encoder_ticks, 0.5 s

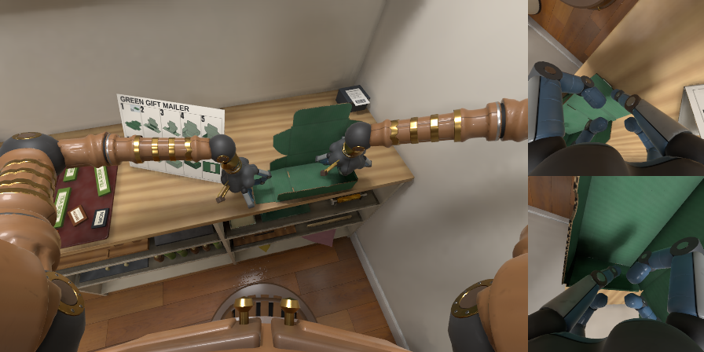R joints 51 92 -125 116 53 -60 88, 643 -293 67, 30 -11 -95, 94 -11 32, 15, tips 0 0 179, 35 0 133, 0 34 132, -35 0 132. L joints 46 72 -114 117 61 -64 5, 544 66 35, 7 -23 -97, -28 93 -24, 15, tips 0 0 179, 34 0 132, 0 -34 132, -34 0 132. Torso joints 444. Base. Head 1 57. Camera 107 1 825, 54 1 -84, 2 -100 0
2628,3095,628,3366,2650,1370,3047,15,0,0,179,35,0,133,0,34,132,-35,0,132,2566,2867,749,3375,2744,1319,2104,15,0,0,179,34,0,132,0,-34,132,-34,0,132,444,0,0,2048,2061,2699

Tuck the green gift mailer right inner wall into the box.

2630,3095,628,3370,2647,1369,3049,14,0,0,179,35,-1,132,0,34,132,-34,0,132,2567,2868,749,3376,2744,1319,2104,15,0,0,179,34,0,132,0,-34,132,-34,0,132,444,0,0,2048,2061,2699
